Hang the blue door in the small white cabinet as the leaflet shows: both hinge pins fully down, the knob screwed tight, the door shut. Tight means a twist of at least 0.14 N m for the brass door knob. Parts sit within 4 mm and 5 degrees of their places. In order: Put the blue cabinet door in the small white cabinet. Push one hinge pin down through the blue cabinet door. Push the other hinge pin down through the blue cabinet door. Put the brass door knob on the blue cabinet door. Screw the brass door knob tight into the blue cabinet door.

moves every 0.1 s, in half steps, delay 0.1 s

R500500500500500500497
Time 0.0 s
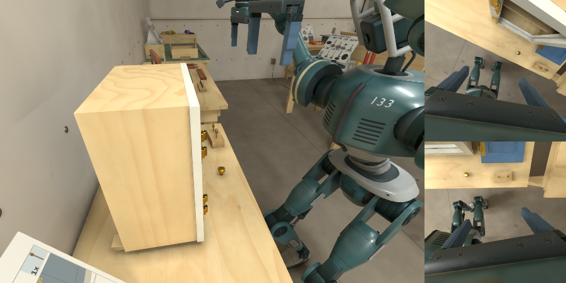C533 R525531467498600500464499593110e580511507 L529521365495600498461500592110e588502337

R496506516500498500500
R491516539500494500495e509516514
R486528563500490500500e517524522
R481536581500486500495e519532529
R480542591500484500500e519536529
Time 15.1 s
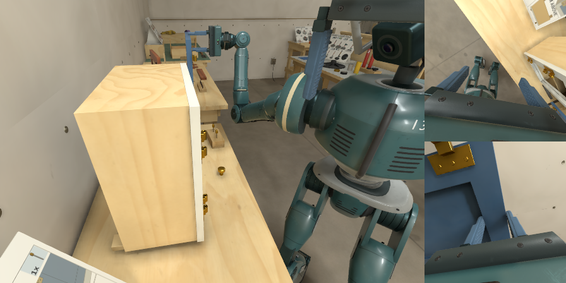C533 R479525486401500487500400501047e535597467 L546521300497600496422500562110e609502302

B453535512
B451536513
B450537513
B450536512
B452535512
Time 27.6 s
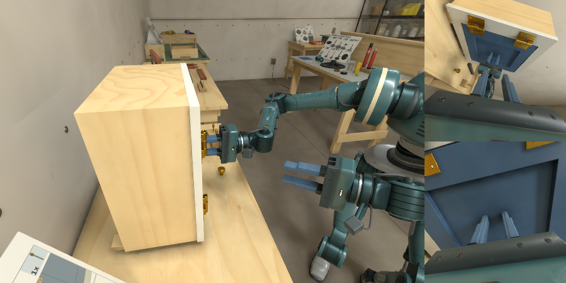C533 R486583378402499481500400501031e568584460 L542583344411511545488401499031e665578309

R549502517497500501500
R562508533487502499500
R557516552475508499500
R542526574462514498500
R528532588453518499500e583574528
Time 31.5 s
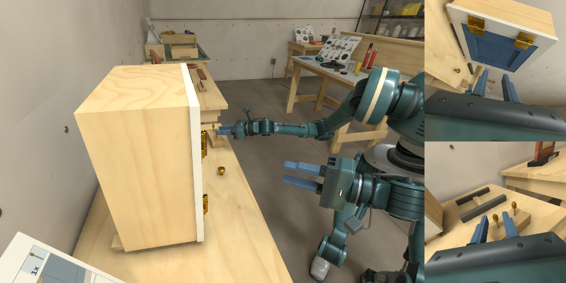C533 R507617471408522531532501595031e630620468 L542583344411511545488401499031e665578309

R490504503e491496505
hold
hold
hold
R499500502500500500469
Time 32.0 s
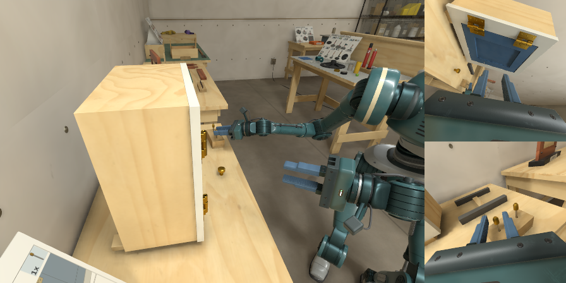C533 R504618471408522531532501595031e628619469 L542583344411511545488401499031e665578309

hold
hold
hold
hold
hold
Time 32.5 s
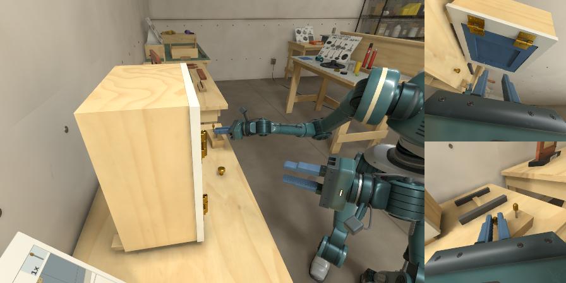C533 R504618471407522531532501595011e628619469 L542583344411511545488401499031e665578309

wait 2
R500478500
R498456499
R498442499
R500438500
R517436496e495472528
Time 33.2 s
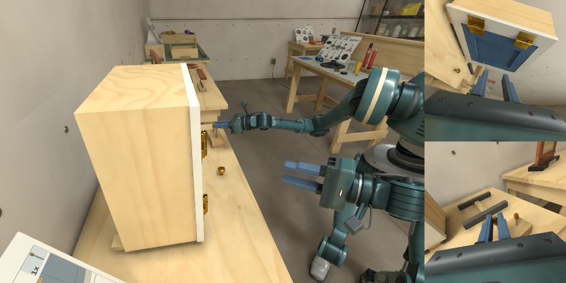C533 R504609471408522531532501595011e626617472 L542583344411511545488401499031e665578309

R529432486500498500500
R526432461500494500500
R512434436500488500500
R500444434500488500500
R495456447500488500500e464482510
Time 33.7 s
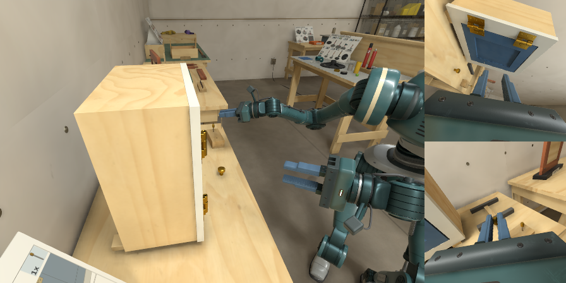C533 R509591462406522525526501596011e623611477 L542583344411511545488401499031e665578309

R496474471
hold
hold
R498500499
hold
R500500500
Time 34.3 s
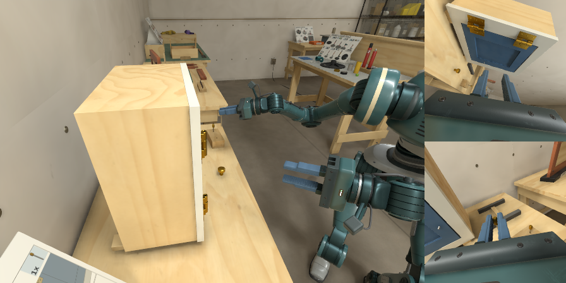C533 R508587456405522522523501597011e618608479 L542583344411511545488401499031e665578309

B504504500
B512510499
B521517498
B528523498
B533529498
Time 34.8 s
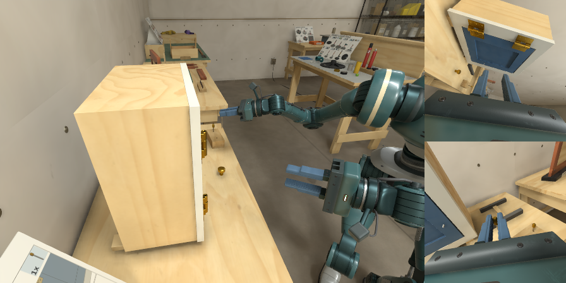C533 R509587451405522522523501597011e619608473 L542583339411511545488401499031e665578303

B538532497
B540534497
B541534497
B539533497
B535530497
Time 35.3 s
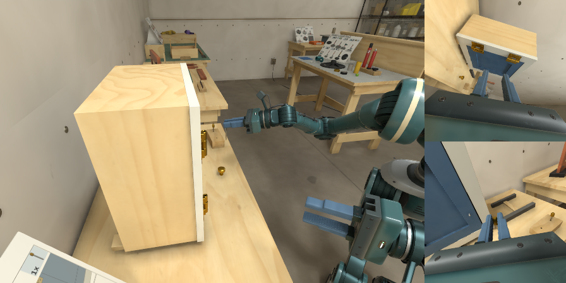C533 R512587427405522523524501597011e622608448 L545583314412511546488401499031e667578277

B530525498
B523519498
B515513499
B507506499
hold
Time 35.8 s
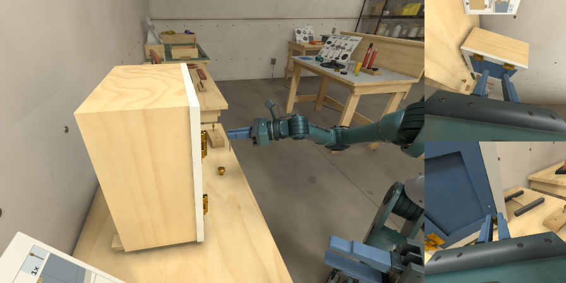C533 R514587409405522524525501597011e624608429 L546583296412511547488401499031e668578258

hold
hold
hold
hold
hold
R495480479500496500500
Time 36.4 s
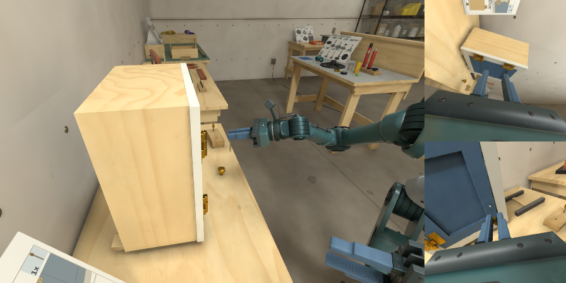C533 R514587409405522524525501597011e624608429 L546583296412511547488401500031e668578258

R489458457500492500500
R485436438500486500500
R483424427500484500500e424460502
R483416418500484500500
R484414414500484500500
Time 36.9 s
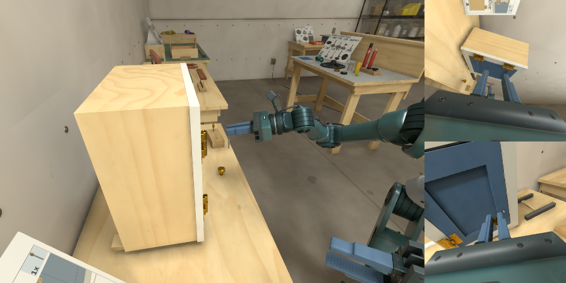C533 R511575397404522515516501599011e612603429 L546583296412511547488401500031e668578258

R485416417500482500500
R486418421500482500500e419438483
R487414422500482500500
R489412418499482502500
R489412418499484502500
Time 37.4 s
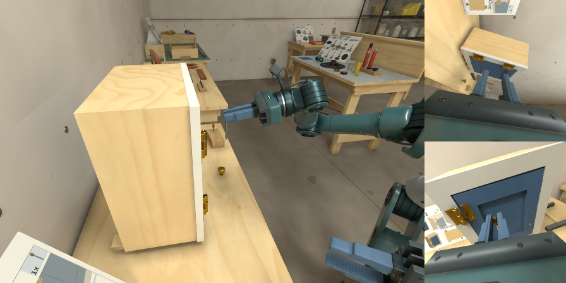C533 R507552375403523500501501600011e589587425 L546583296412511547488401500031e668578258

R487416422500484500500
R481426428500484500500
R474440440500486500500
R467464457499490502500
R464486471
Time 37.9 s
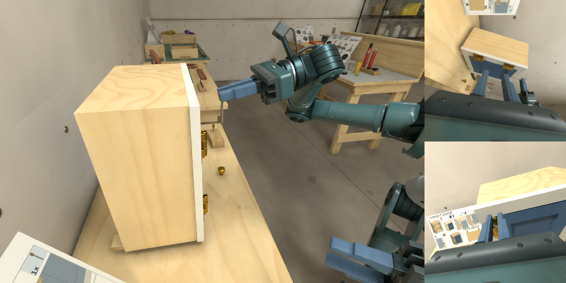C533 R502532355404523487487501599011e574568416 L546583296412511547488401500031e668578258

R468504483497498501500
R473510492498498499500
R482508497
R488504497
hold
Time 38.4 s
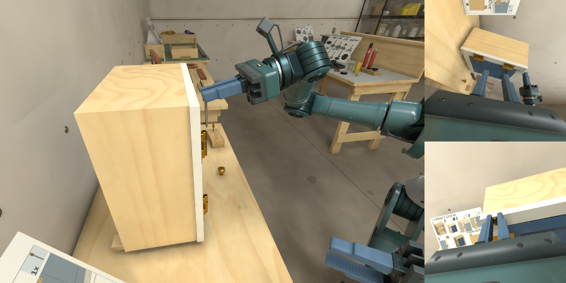C533 R494531351404522483484502599011e572564414 L546583296412511547488401500031e668578258

hold
hold
R499502502
R497506503
R497508503
R499506502
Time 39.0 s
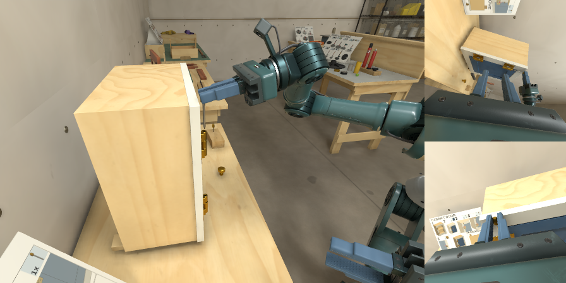C533 R493532351404522483484502599011e572564414 L546583296412511547488401500031e668578258

R500504500
R500504500
R500506500
R500506500
R500506500
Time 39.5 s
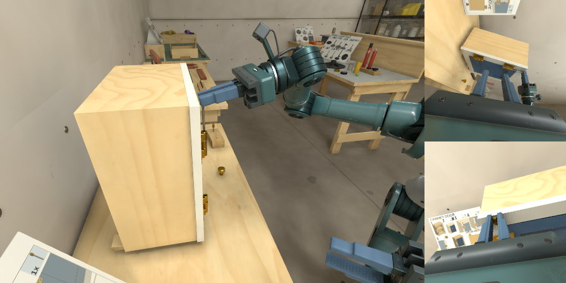C533 R493534351404522483484502599011e573565414 L546583296412511547488401500031e668578258

R500506500
R500508500
R500510500
R500510500
R500512500
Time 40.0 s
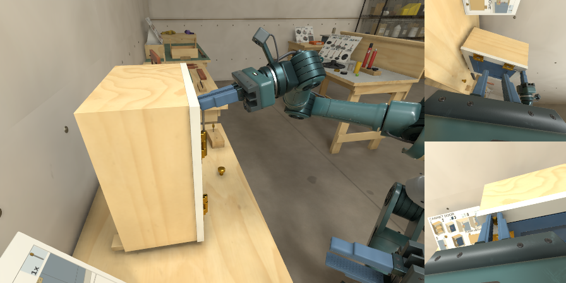C533 R493535351404522483484503599011e573566415 L546583296412511547488401500031e668578258

R500512500
R500512500
R500510500
R500512500
R500512500
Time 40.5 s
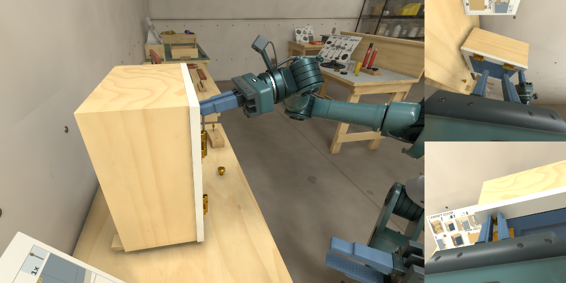C533 R493538351404522483484502599011e574567415 L546583296412511547488401500031e668578258

R499512502
R500510500
R500510500
R500512500
R499512502
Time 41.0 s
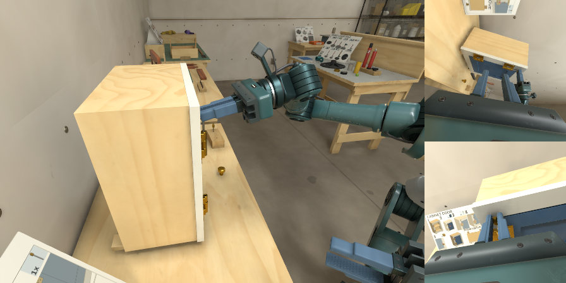C533 R493541351404522483484502599011e574569416 L546583296412511547488401500031e668578258

R499512502
R499512502
R499514502501502498500
R499512502
R499512502
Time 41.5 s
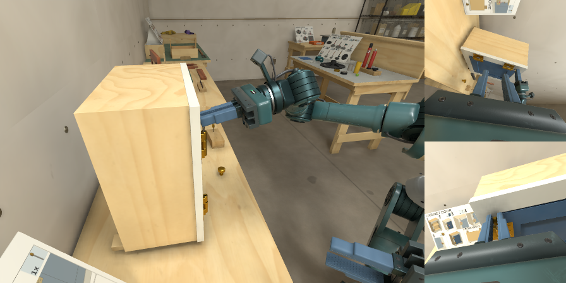C533 R493544351404522484484503599011e575570417 L546583296412511547488401500031e668578258

R499512502500500500500
R499514502
R499512502
R500512500
R499512502
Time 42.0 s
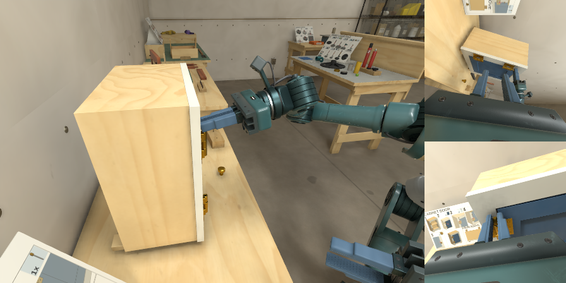C533 R493547351404522484484502599011e576572417 L546583296412511547488401499031e668578258

R499510502
hold
hold
R500506500501500498517
R498502499
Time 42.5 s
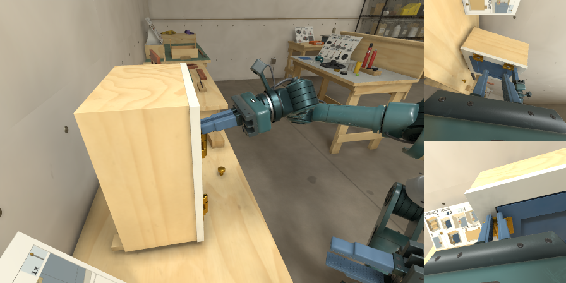C533 R493548351404521484484503599011e576572418 L546583296412511547488401500031e668578258

hold
hold
hold
hold
hold
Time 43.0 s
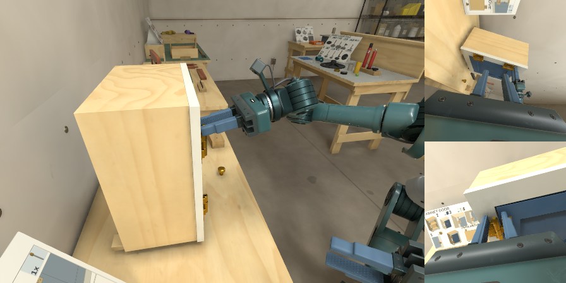C533 R493549351404522484484502599028e576572418 L546583296412511547488401500031e668578258

hold
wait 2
R524494505
R547492512
R559500531499502502500
R552514553500504500500
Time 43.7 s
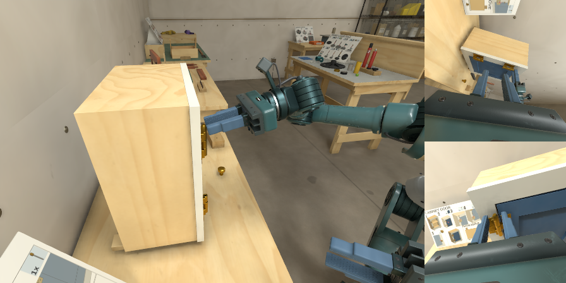C533 R497548352404522484484502599028e577574418 L546583296412511547488401500031e668578258

R533532575500506500500e554568527
R513544589500508500500
R504552598500508500500
R504552600500508500500e582566521
R506550599500508500500
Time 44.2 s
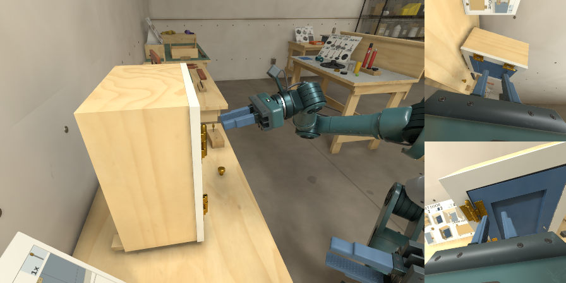C533 R505556372403522488489502599028e592593425 L546583296412511547488401500031e668578258

R507548597500508500504
R503552596500508500500
R501554597500508500497e573530511
R501554597501508498500
R502550600501508498500
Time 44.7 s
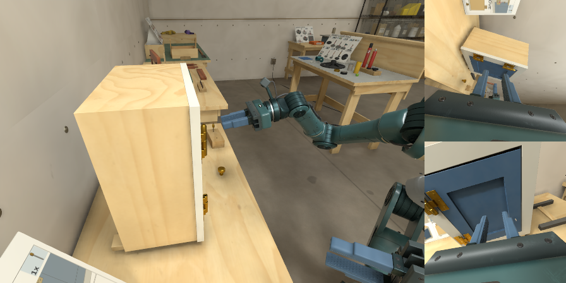C533 R507570398402522495496503600029e613605428 L546583296412511547488401500031e668578258

R504550598500508500500
R507552597500508500500
R507552597500508500500
R506554595500506500505
R506554595500508500500e542488512
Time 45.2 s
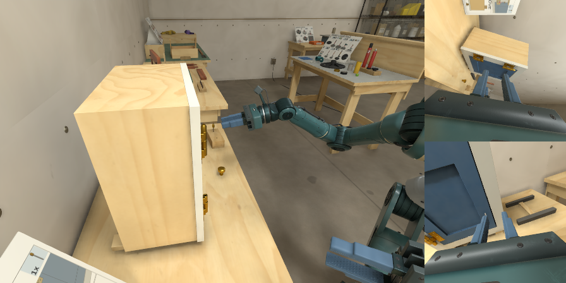C533 R508584424403522502503502600029e629608430 L546583296412511547488401500031e668578258

R507554597500508500500
R505554597500508500497
R504554598500508500500e513496501
R502550600500508500500e497508492
R500550599500508500500e489506496
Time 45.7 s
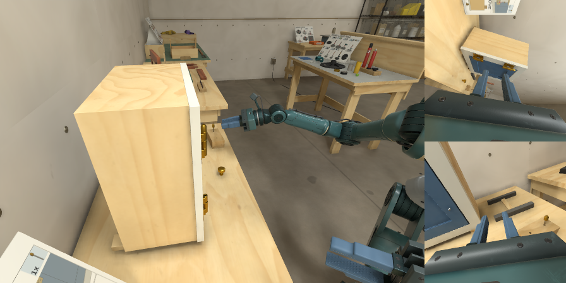C533 R510598450403522508509502600031e637604433 L546583296412511547488401500031e668578258

R498550592502508501500
R501548586503506499500e483492506
R502544578501506498500
R501538569500506500504
R495528552
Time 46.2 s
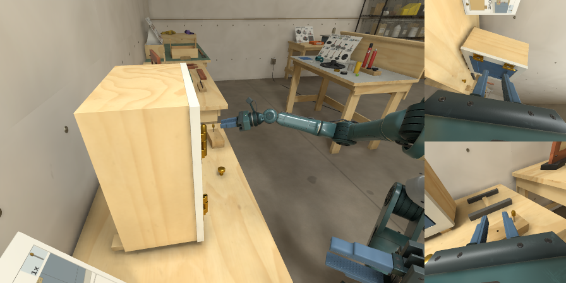C533 R510611474404522514515502599031e632604433 L546583296412511547488401500031e668578258

R492522538500504500497
R488516525
R485512518
R487506510
R491502505
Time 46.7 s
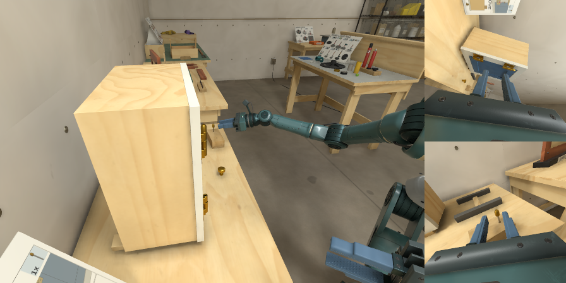C533 R508616484404522517518502598032e624606430 L546583296412511547488401500031e668578258

hold
hold
hold
R487504501
R474506505503500499500
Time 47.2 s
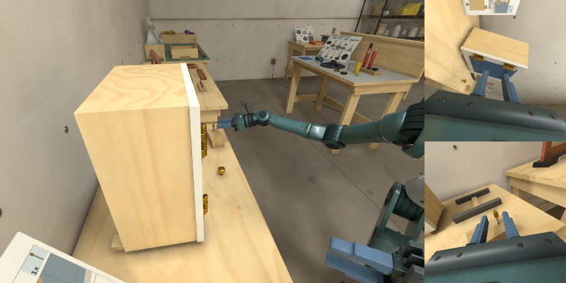C533 R507617484404522517518502598032e622606430 L546583296412511547488401500031e668578258

R473504504
R479504505
R485502505
R488502504
hold
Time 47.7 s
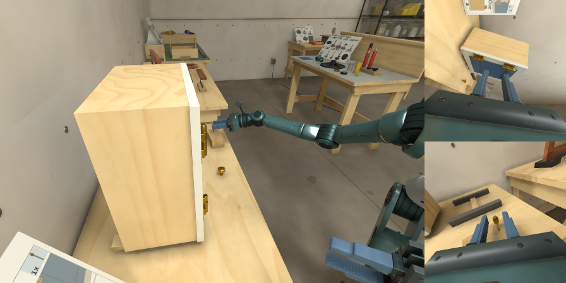C533 R501618486404522517518501598032e615605429 L546583296412511547488401500031e668578258

hold
hold
R500500500500500500468
hold
hold
hold
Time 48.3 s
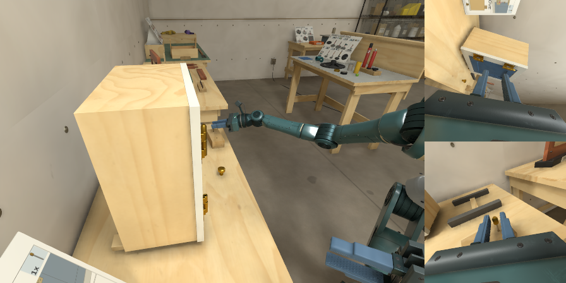C533 R500618486404522517518501598017e614604429 L546583296412511547488401500031e668578258

hold
hold
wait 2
R499478502
R499454502
R502438501
